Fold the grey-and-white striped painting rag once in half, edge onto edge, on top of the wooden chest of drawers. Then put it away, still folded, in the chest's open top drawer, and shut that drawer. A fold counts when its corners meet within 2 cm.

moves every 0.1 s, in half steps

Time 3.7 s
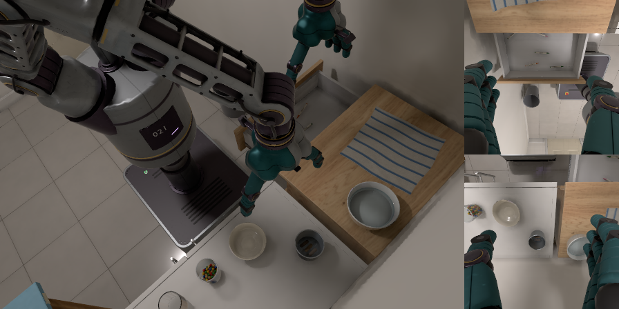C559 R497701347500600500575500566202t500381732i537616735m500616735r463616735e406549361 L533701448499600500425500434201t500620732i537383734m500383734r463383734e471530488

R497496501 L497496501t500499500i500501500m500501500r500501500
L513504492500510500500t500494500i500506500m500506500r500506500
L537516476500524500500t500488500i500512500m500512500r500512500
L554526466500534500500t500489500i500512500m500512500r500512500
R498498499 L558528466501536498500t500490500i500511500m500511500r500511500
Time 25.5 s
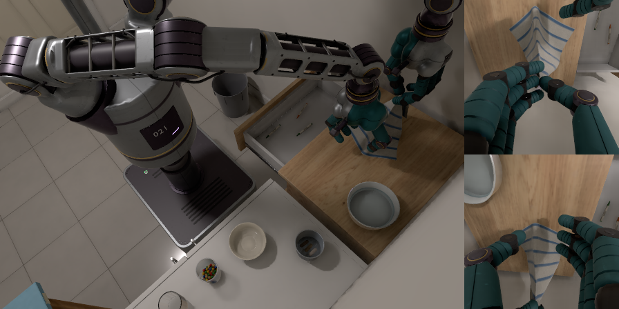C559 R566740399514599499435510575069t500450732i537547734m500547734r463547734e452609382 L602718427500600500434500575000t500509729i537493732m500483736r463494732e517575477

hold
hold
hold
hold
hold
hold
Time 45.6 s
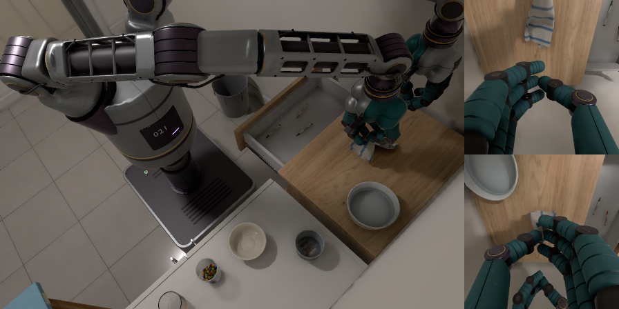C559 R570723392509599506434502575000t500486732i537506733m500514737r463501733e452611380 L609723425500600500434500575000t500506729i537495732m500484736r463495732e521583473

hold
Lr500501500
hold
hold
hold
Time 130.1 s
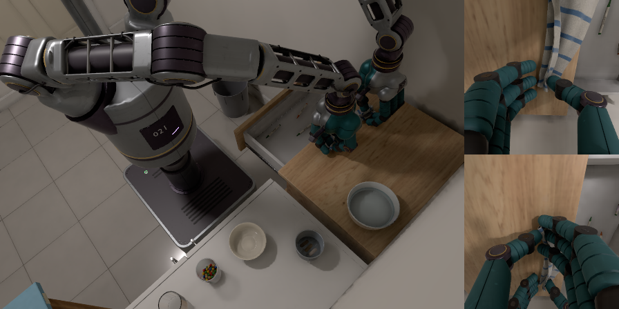C559 R549756404505600502434502575000t500487732i537505733m500515738r463501733e451609378 L587756437502600498434503575022t500527731i537476734m500476735r463476735e522585480

hold
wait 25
L496484499
L494476498t500498500i500502500m500502500r500502500
L489480502t500499500i500501500m500501500
L483490508t500496499i500502499m500503499r500503499
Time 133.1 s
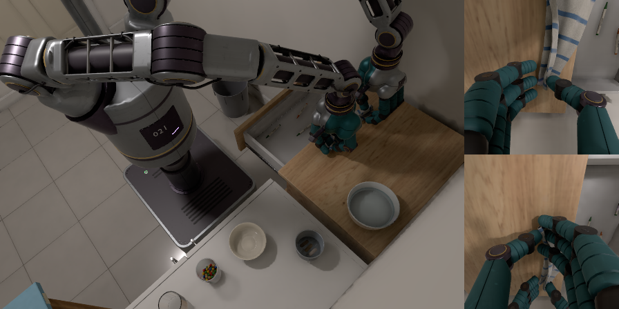C559 R549756404505600502434502575000t500487732i537505733m500515738r463501733e451609379 L586753437502600498434503575020t500526731i537477734m500477735r463478735e521583480

L481498511t500497501i500503500m500503500r500503500
L483502511t500499500i500501500m500501500r500502500
L486504507m500501500
L489506505t500495500i500504500m500505500r500504500
L493508503t500496500r500504500
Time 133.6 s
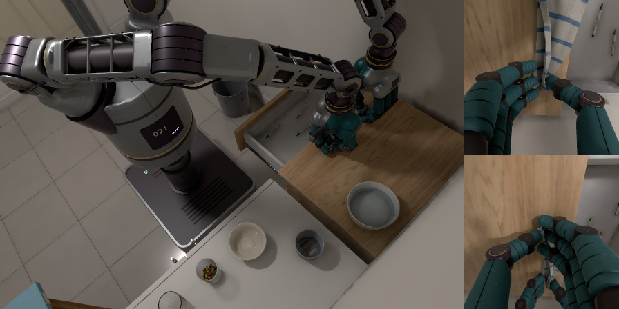C559 R549756404505600502434502575000t500487732i537505733m500515738r463501733e451609379 L583755440502600498434503575012t500522732i537480734m500481735r463482735e520581481

L496506502t500496500i500504500m500505500r500505500
L498502499t500496500i500504500m500505500r500505500
L499498497t500496500i500504500m500504500r500505500
Lt500496500i500504500m500504500r500505500
Lt500496500i500504500m500504500r500506500
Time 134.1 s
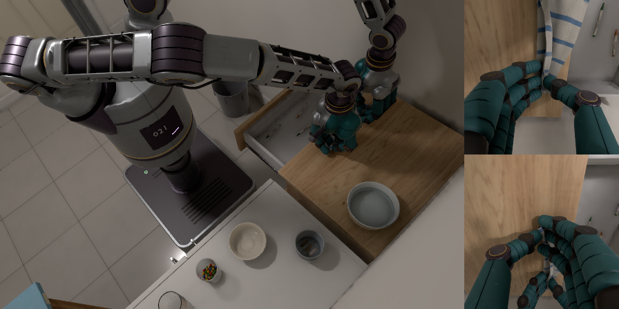C559 R549756404505600502434502575000t500487732i537505733m500515738r463501733e451609379 L583756439502600498434503575001t500517732i537486734m500488734r463489735e521583481

Lt500496500i500504500m500504500r500506499
Lt500495500i500504500m500505500r500506500
Lt500494500i500505500m500506500
Lt500499499i500505500m500501499r500502500
Li500505500
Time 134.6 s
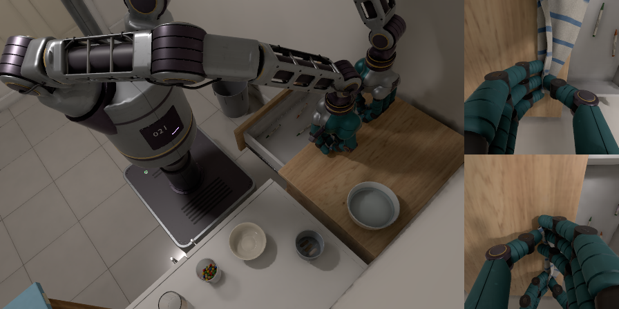C559 R549756404505600502434502575000t500487732i537505733m500515738r463501733e451609379 L583756439502600498434503575000t500516733i537493735m500488736r463495735e521583481

Lt500493497i500500499m500506498r500502499
Lt500490497i500501499m500507498r500503499
Lt500487495i500502498m500509497r500504498
Li500502499m500509497
hold
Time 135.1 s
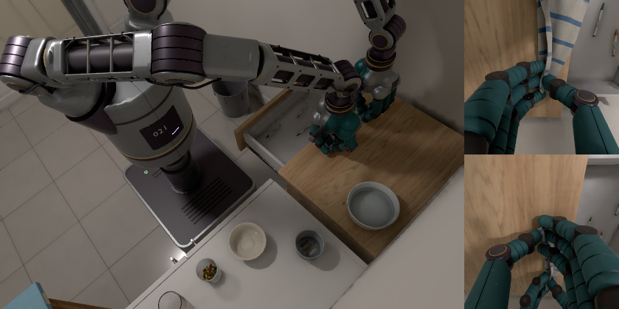C559 R549756404505600502434502575000t500487732i537505733m500515738r463501733e451609379 L583756439502600498434503575000t500514732i537495733m500487736r463499733e521583481

hold
Lt500489496
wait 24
R493478503 L497478501
R491460506 L498458503
R488442511 L497440505
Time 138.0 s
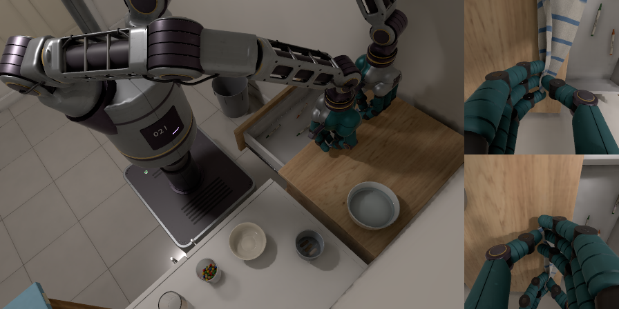C559 R548751405506600502434502575000t500487732i537505733m500515738r463501733e450606378 L583751440502600498434503575000t500513732i537495733m500486737r463499733e519580482

R483438515 L494436506
R483436518 L492436509
R482436520 L490436512e481472521
R479438522 L486438517e479472525
R476440525 L481442521
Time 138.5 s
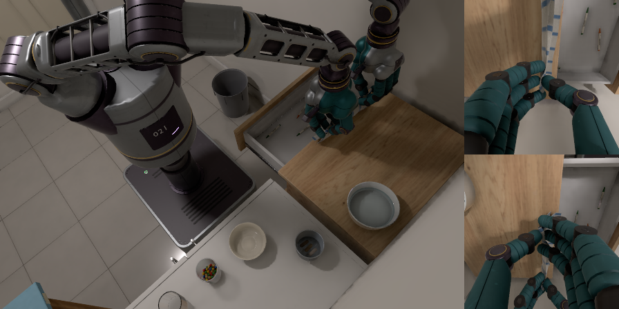C559 R543734410506600502434503575000t500487732i537505733m500515738r463501733e446592378 L581734443503600498435504575000t500513732i537495733m500486737r463499733e512568487

R471448529 L475448527
R467458536 L468458534
R460470543 L463470542
R458480546 L459480547
R461484541 L463484542
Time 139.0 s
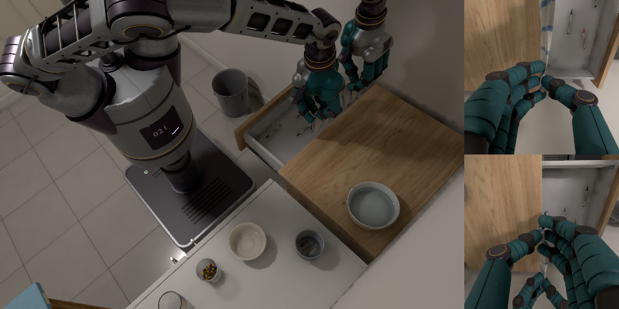C559 R534726421506600501434503575000t500487732i537505733m500515738r463501733e441580381 L572726453503600497434504575000t500513732i537495733m500486737r463499733e503557493

R466486533 L468486534
R481490518 L480490520
hold
hold
hold
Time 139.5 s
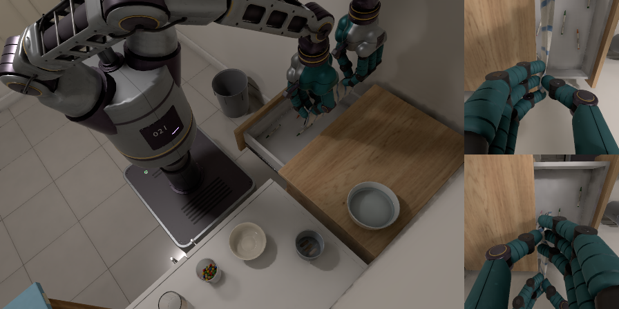C559 R531725424505600502434502575000t500487732i537505733m500515738r463501733e440577383 L569725457502600498434503575000t500513732i537495733m500486737r463499733e500555495

hold
hold
hold
hold
hold
hold
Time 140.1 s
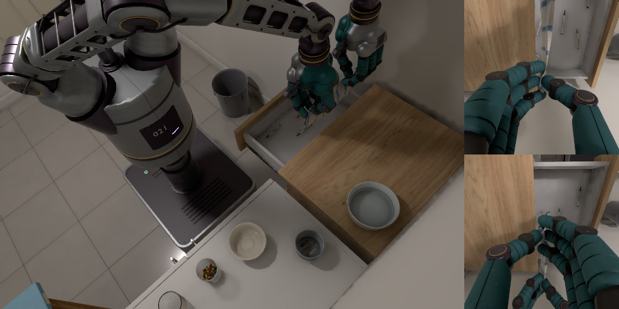C559 R531725424505600502434502575000t500487732i537505733m500515738r463501733e440577383 L569725457502600498434503575000t500513732i537495733m500486737r463499733e500555495

hold
hold
hold
hold
hold
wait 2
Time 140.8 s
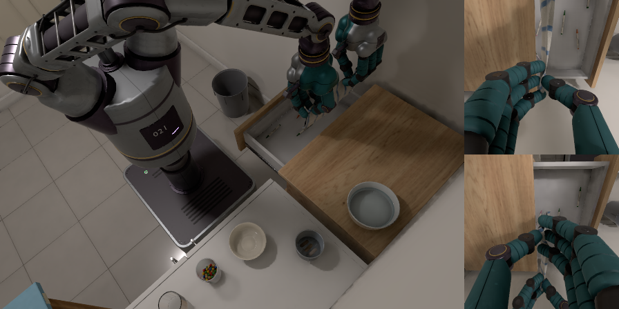C559 R531725424505600502434502575000t500487732i537505733m500515738r463501733e440577383 L569725457502600498434503575000t500513732i537495733m500486737r463499733e500555495

hold
hold
hold
hold
hold
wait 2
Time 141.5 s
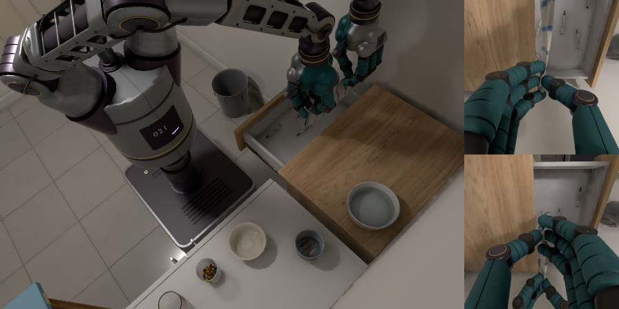C559 R531725424505600502434502575000t500487732i537505733m500515738r463501733e440577383 L569725457502600498434503575000t500513732i537495733m500486737r463499733e500555495

hold
hold
hold
hold
hold
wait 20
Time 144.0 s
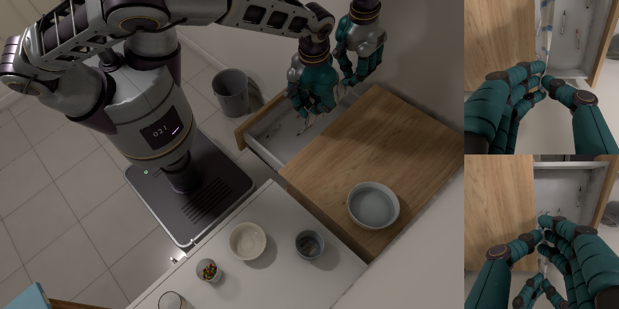C559 R531725424505600502434502575000t500487732i537505733m500515738r463501733e440577383 L569725457502600498434503575000t500513732i537495733m500486737r463499733e500555495

hold
hold
hold
hold
hold
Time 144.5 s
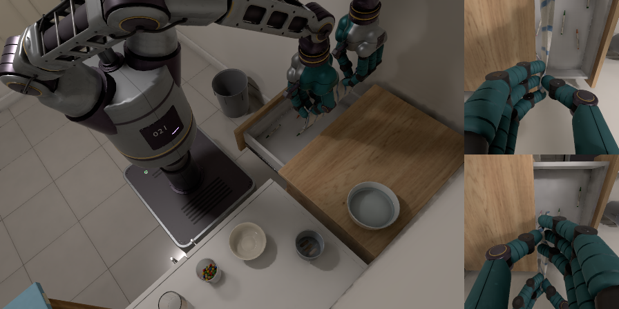C559 R531725424505600502434502575000t500487732i537505733m500515738r463501733e440577383 L569725457502600498434503575000t500513732i537495733m500486737r463499733e500555495

hold
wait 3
R489516510 L489516510
R482536517 L482538517
R483556515 L485556516
R494562506 L494562506
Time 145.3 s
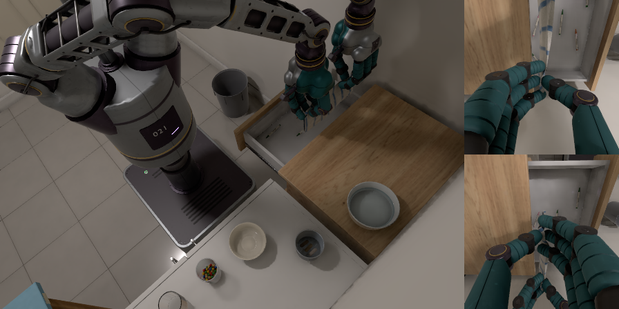C559 R529731426505600502434502575000t500487732i537505733m500515738r463501733e442580385 L567731459501600498434503575000t500513732i537495733m500486737r463499733e503558495

R508562488 L508560488
R519556474 L520554473
R531544460 L529542459e543556475
R536532452 L536532452
R540522447499500497500 L543522449
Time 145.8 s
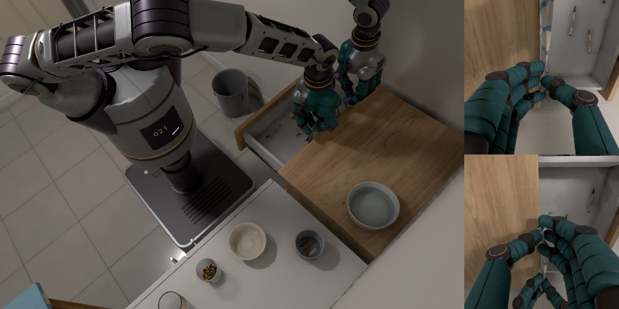C559 R534747420504600502434502575000t500487732i537505733m500515738r463501733e448594382 L572747453501600498434502575000t500513732i537495733m500486737r463499733e514571490

R541516448497500498500 L544514448
R544512448495500497500 L544510448
R544510448 L544510448
R543508445496502495500 L545508446
R543508445495502497500 L545506446
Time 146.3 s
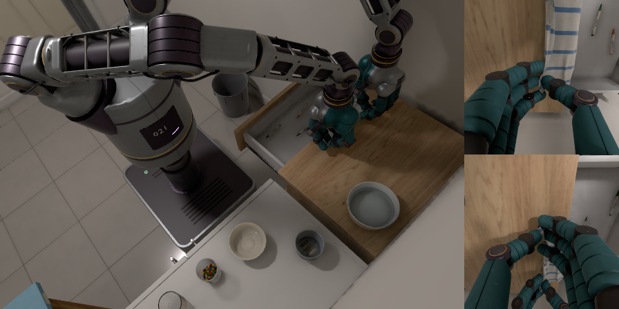C559 R548752404504600500434503575000t500487732i537505733m500515738r463501733e451607380 L586752437500600498434502575000t500513732i537495733m500486737r463499733e521583481

R544506448495500497500 L545506446
R543508449493500496500 L544508448
R536510456 L536510456
R526508467 L528506465
R514502483 L513502480
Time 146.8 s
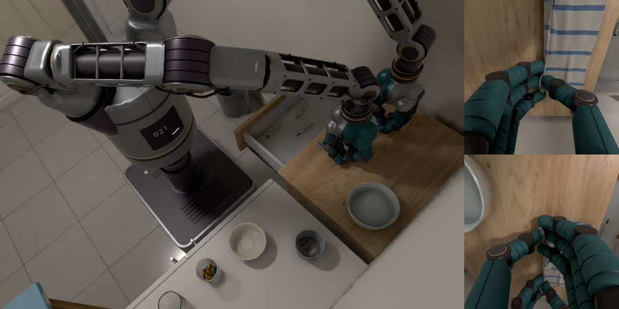C559 R559756391505600497434505575000t500487732i537505733m500515738r463501733e453620381 L597756424500600498434501575000t500513732i537495733m500486737r463499733e525594471

R503496495 L502496494
hold
hold
hold
R496496499498500499500
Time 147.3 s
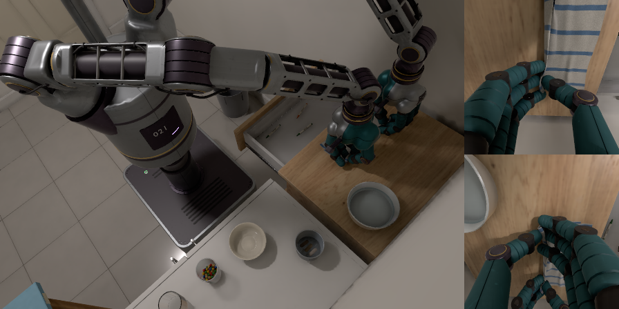C559 R560756391506600496434507575000t500487732i537505733m500515738r463501733e453620381 L598756423502600498434503575000t500513732i537495733m500486737r463499733e525594471

hold
L497496501
L497496501
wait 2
L497496501
Rt500506497i500502500m500490495r500503500 Lt500493496i500498500m500509496r500498500
R497496501t500496498i500511501m500500496r500514501 Lt500503498i500489501m500499497r500487501
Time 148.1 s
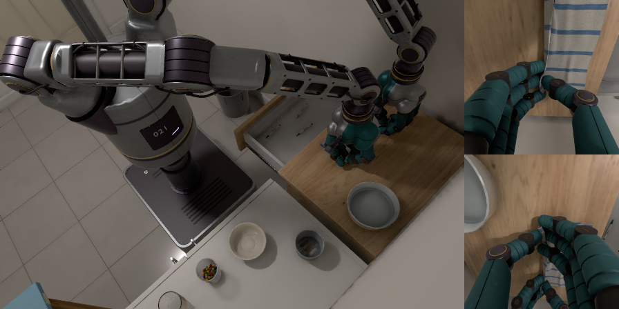C559 R560756391506600496434507575000t500487732i537505733m500515738r463501733e453619381 L598756423502600498434503575000t500513732i537495733m500486737r463499733e525594471

Rt500485499i500519501m500511497r500516500 Lt500515499i500481501m500488498r500476502
Rt500481500i500519501m500515498r500524501 Lt500519500i500481501m500484499r500481501
Rt500483501i500516501m500515500r500520501 Li500484501r500482501
Rt500491501m500508500
Rm500502500r500506501
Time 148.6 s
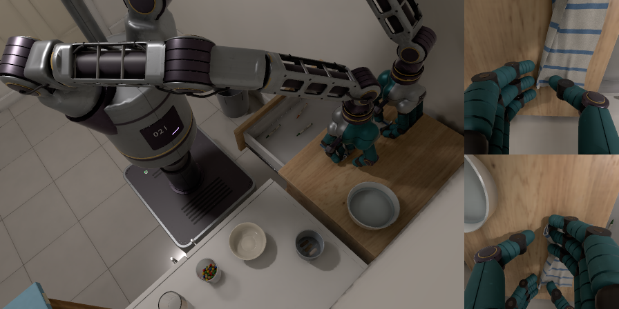C559 R560756391506600496434507575033t500469732i537528735m500530735r463528734e454620381 L598756424502600498434503575032t500531732i537472734m500471735r463473734e525594471

Rt500499500 Lt500501500
hold
hold
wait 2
L497494501e504514508
R496494499 Le504514508
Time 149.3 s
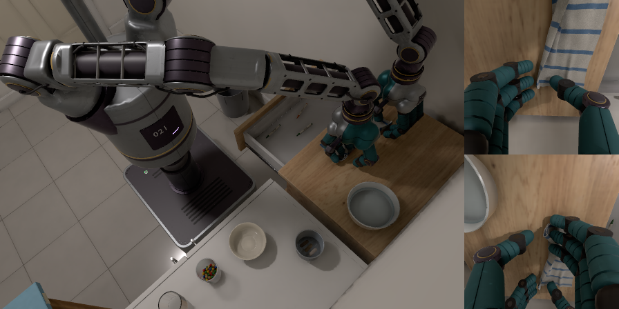C559 R560756391506600496434507575034t500468732i537530735m500530735r463530735e454620381 L598756424502600498434503575034t500532732i537470735m500470735r463471734e525594472

hold
R496496499
hold
L498496499
R499496502 L502496494
R499498504 L505496489
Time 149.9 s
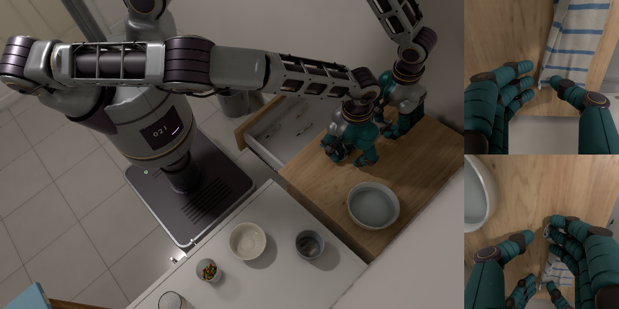C559 R560756391506600496434507575034t500468732i537530735m500530735r463530735e454620381 L599756423502600498434503575034t500532732i537470735m500470735r463471734e526595472

R498504503 L504502491
R497506501t500502500i500498500m500497500r500497500 L501506498t500497500i500503500m500503500r500502500
R498504499t500503499m500498499r500498499 L498506499i500501500m500502500r500501500
R499500497t500502500i500497500m500498500r500498500 L499500497t500498500i500502500m500503500r500502500
R501498496i500499500 L501500496m500501500r500500501
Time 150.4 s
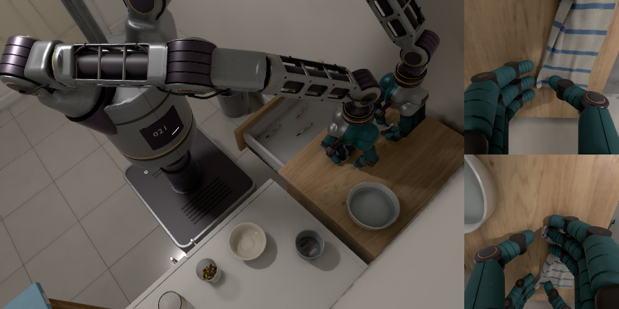C559 R561757391506600496434507575030t500470732i537527735m500528734r463528734e454622382 L600757422501600498434502575029t500530732i537472735m500473735r463472734e526597470

R501496496t500503499i500499499m500499500r500499500 L502500494t500497499i500502499m500502499r500501499
R501496496t500506498i500497499m500497499r500497499 L502500494t500498500i500502500m500503500r500502500
R501498496t500507498m500496499r500496499 L502500494t500496500i500505500m500505500r500505500
Rt500503501i500496501m500496501r500496501
Rt500501502m500497501r500497501 Lt500497501i500504500r500504500
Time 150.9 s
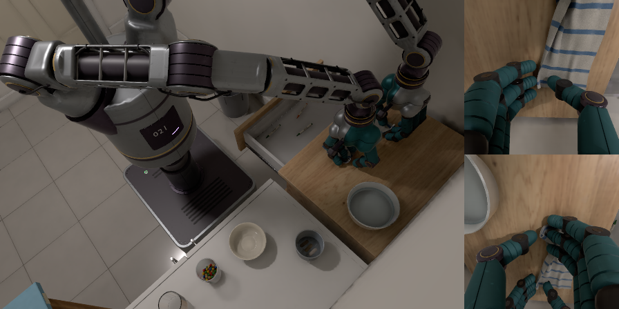C559 R561757390506600496434507575021t500475731i537524734m500524734r463524734e454623382 L601757421501600498434502575021t500527731i537477734m500477735r463476735e527598469

Rt500497501i500501500m500501500r500501500 Lt500499500i500501500r500501500
Rt500503499i500498499m500498499r500499499 Lt500496499i500502499m500503499r500502499
Rt500501500m500499500r500499500 Lt500492498i500504499m500505499r500504499
Rt500504499i500497500m500497500r500497500 Lt500492498
Rt500505499i500496500m500497500r500497500 Lm500504499
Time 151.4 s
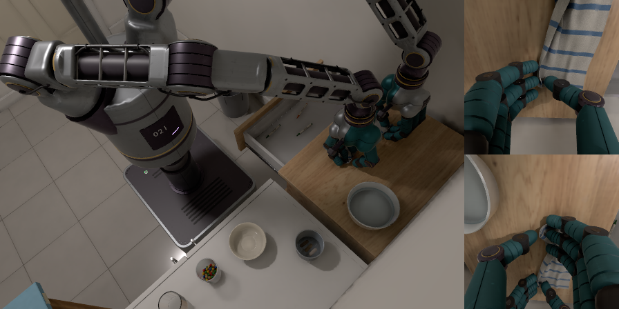C559 R561757390506600496434507575017t500477731i537521734m500522734r463521734e454623382 L601758420501600498434502575009t500520730i537481733m500482734r463480734e527598469

Rt500506498i500497499m500497499r500497499 Li500502499r500503499
Rt500498501i500501501m500500501r500501501 Lt500500501i500501500r500501500
Ri500502501m500501501r500502501 Lt500502501
Lt500503501i500499501m500500501r500499501
Ri500501500 L497496501t500503501
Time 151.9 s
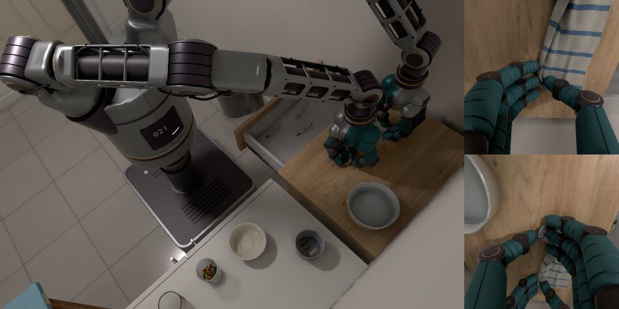C559 R562757389506600496434507575016t500476731i537521735m500521735r463521734e454623382 L601758420502600498434503575007t500519730i537482733m500483733r463481734e527598470

R496486499m500501500 L497488501m500499501
R496472499r500502500 L497478501t500503501
R497470501t500494500i500506500m500507500r500507500 L497476501t500507502i500494501m500494501r500495501
Rt500488500i500512500m500511500r500512500 Lt500523503i500477502m500477502r500478502
Rt500483500i500516500m500516500r500516500 Lt500531502i500469501m500463501r500469501
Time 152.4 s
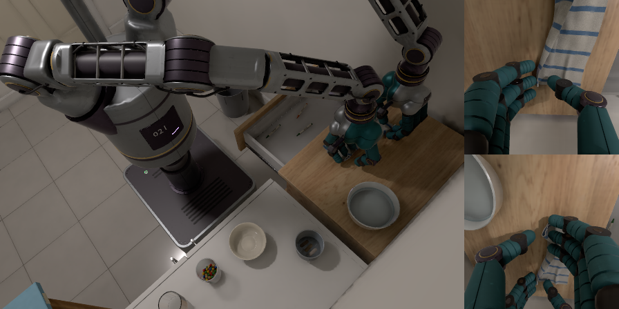C559 R561753389506600496434507575032t500469732i537529735m500529735r463529734e454620381 L600755420502600498434503575034t500533733i537468735m500470736r463469736e526596470

R497498501t500481500i500518500m500517500r500517500 Lt500536500i500464500r500463500
Rt500481500i500518500m500518500r500518500 Lt500528499i500477499m500478499r500473499
Rt500481500i500519500m500518500r500518500 Li500485499m500485499
Rt500483500i500517500m500517500r500517500 Lr500494499
Rt500488500
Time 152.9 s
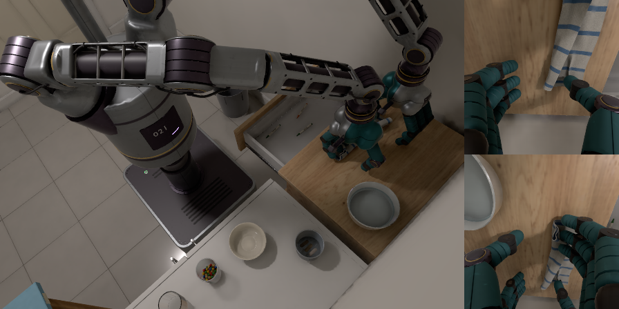C559 R561754389506600496434507575085t500442732i537556735m500556735r463556734e454620382 L601755420502600498434503575099t500565732i537437735m500437735r463437735e526596470

hold
Li500499500
hold
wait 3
R495496504 L496494502
R493496507502500501500 L496494507
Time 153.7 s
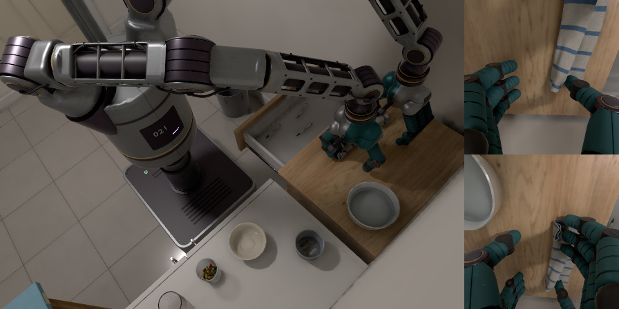C559 R561754390506600496434507575093t500438732i537559735m500559735r463559734e454620382 L600755421502600498434503575100t500566732i537437735m500437735r463436734e526596470

R492494512 L493494510
R490494515502500501500 L492496512
R490496519503500502500 L494496513
R491496518503500502500 L493494514
R491496518502500504500 L492494516502500501500
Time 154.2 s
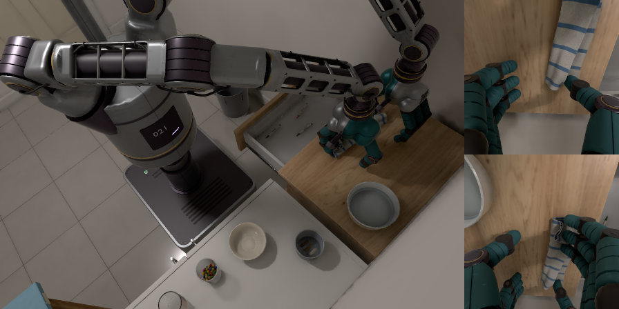C559 R560754394504600498434504575093t500438732i537559735m500559735r463559734e454620382 L599755424502600498434503575100t500566732i537437735m500437735r463436734e526594472

R488496518502500504500 L492494516
R490496519 L493496514
R491498518503498502500 L494496513
R490496515 L492496512
R491496511502500501500 L493494510
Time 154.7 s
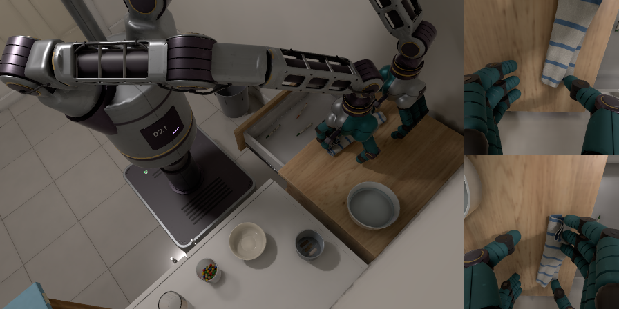C559 R558754399502600500434501575093t500438732i537559735m500559735r463559734e454621384 L598755428501600498434502575100t500566732i537437735m500437735r463436734e525593474

R492496509
R495496504502500501500 L497494501
L497496501
hold
hold
hold
